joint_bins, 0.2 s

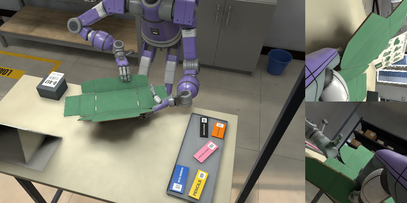R joints 52 64 -87 140 -61 -53 97, 358 -73 845, 60 33 -73, 64 36 68, 0, tips 15 40 124, 20 52 126, 3 52 124, -13 51 122. L joints 44 12 2 86 90 -74 49, 527 67 897, -16 -96 25, -80 27 53, 96, tips 15 36 106, 21 -130 107, 4 -130 108, -13 -131 105. Torso joints 390. Base. Camera 1414 398 1916, -64 -20 -74, -28 96 -2

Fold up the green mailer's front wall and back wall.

130 123 130 125 131 127 126 0 128 128 128 128 128 128 128 128 128 128 128 128 133 128 128 121 129 127 131 255 128 128 128 128 128 128 128 128 128 128 128 128 128 128 128 128
